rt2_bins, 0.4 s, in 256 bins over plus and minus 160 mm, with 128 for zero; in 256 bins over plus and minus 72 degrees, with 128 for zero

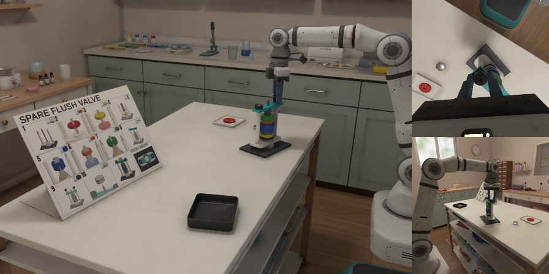R 553 -61 187, 0 0 -100, -48 88 0, 29. Base. Camera 261 1426 597, 34 -87 -35, -93 -36 0

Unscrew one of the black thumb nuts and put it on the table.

0 128 128 128 128 128 189 200 128 128 128
